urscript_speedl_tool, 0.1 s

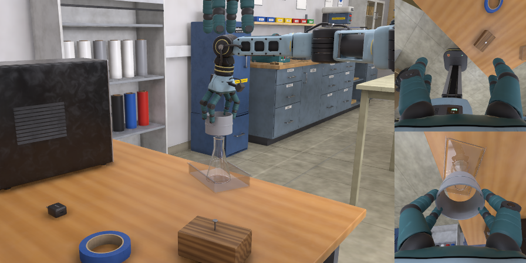R 70 259 1217, -8 99 11, -79 0 -62, 71, tips 19 -44 131, 19 44 131, -19 44 131, -19 -44 131. L 41 -11 578, 0 100 0, -8 0 100, 112, tips 19 66 131, 19 -66 131, -19 -66 131, -19 66 131. Camera 480, 0 25 97, 100 0 0

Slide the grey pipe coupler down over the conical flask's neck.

speedl(in_tool([-0.001, -0.005, 0.085, 0.00, 0.00, 0.00]), a=5) # right
rq_move(126) # right
set_thumb([0.000, 0.000, 0.000]) # right
set_index([0.000, 0.000, 0.000]) # right
set_middle([0.000, 0.000, 0.000]) # right
set_ring([0.000, 0.000, 0.000]) # right
speedl(in_tool([0.000, 0.000, 0.000, 0.00, 0.00, 0.00]), a=5) # left
rq_move(0) # left
set_thumb([0.000, 0.000, 0.000]) # left
set_index([0.000, 0.000, 0.000]) # left
set_middle([0.000, 0.000, 0.000]) # left
set_ring([0.000, 0.000, 0.000]) # left
